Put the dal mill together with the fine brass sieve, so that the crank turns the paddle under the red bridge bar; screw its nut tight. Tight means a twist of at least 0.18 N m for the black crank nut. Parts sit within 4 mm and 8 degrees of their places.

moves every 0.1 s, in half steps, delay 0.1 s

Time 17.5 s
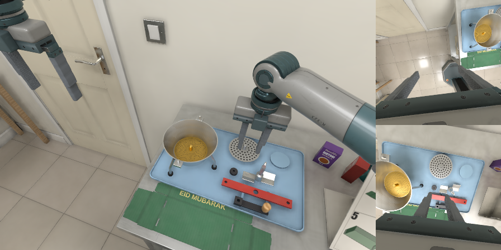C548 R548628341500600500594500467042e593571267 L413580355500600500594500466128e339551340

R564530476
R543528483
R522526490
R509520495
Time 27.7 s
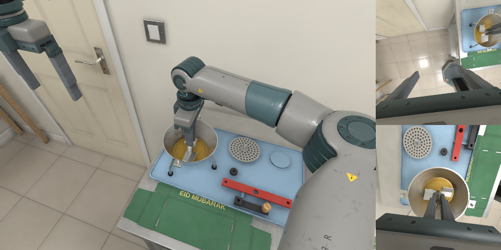C548 R500637357500600500465500406013e562567298 L412580355500600500594500466128e339551340

hold
hold
R501498497
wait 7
R501498497500500500519
R501500497
hold
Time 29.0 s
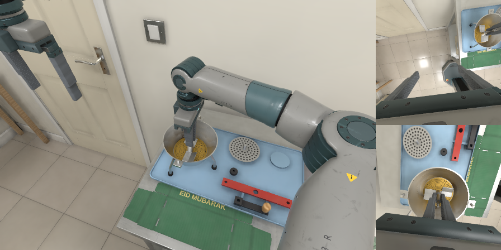C548 R500637357500600500465500406030e562567299 L412580355500600500594500466128e339551340

hold
R501500497
hold
R501494497
R501476496
R502454495
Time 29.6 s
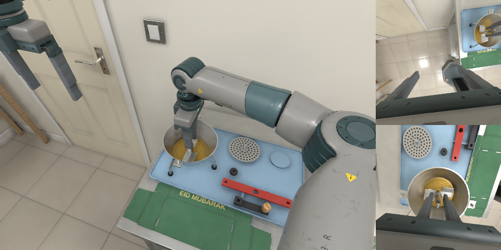C548 R500637357500600500465500406032e562567299 L412580355500600500594500466128e339551340

R506424494
R513404489
R532392476
R553400463
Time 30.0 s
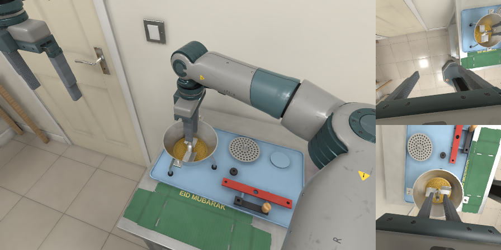C548 R501625356500600500465500406032e562562297 L412580355500600500594500466128e339551340

R579436447500502500500
R596480435500502500512
R605524430
R603550431e586534424
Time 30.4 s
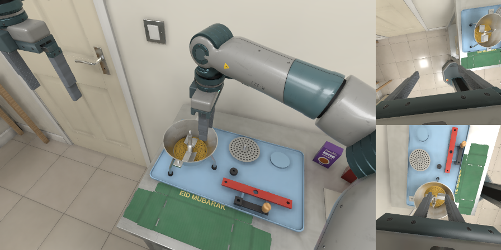C548 R513615348500600501464501407044e571556289 L412580355500600500594500466128e339551340

R598568434e579540424
R594578436
R593582438
R590586437
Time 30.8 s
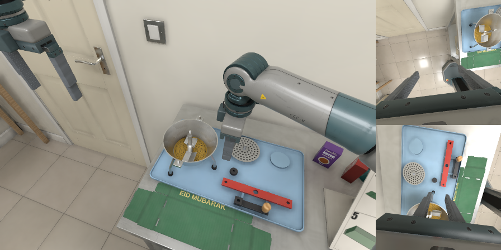C548 R530627338500600501464501407044e586562276 L413580355500600500594500466128e339551340

R589584440
R584582443
R573576449
R563568455
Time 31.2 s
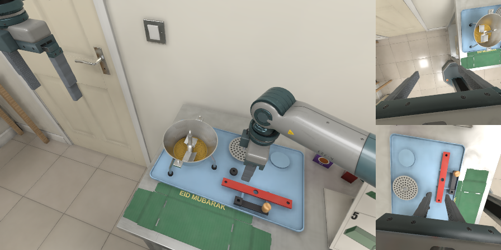C548 R545641328500600501464501407044e596571262 L413580355500600500594500466128e339551340

R549560464
R536550475
R520540485
R510528492e501510497
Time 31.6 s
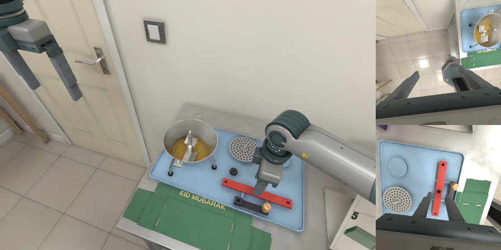C548 R553651323500600501464501407044e601577253 L413580355500600500594500466128e339551340

R502518495e499504503
R501510497500502500500
hold
R499500498
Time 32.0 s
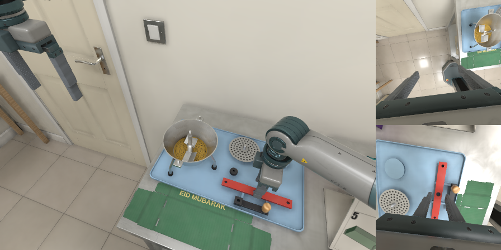C548 R553654323500600500464500407044e602579253 L413580355500600500594500466128e339552340

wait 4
R497498499
hold
hold
hold
R499514498
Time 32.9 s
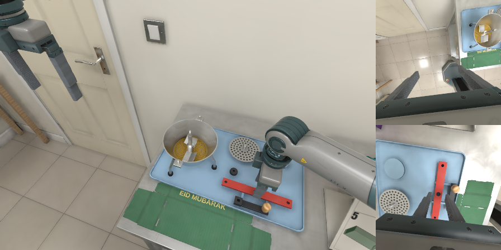C548 R553654323500600500463500407044e602579253 L413580355500600500594500466128e339551340

R499530496500498500500
R499542496
R499540498
R499532498
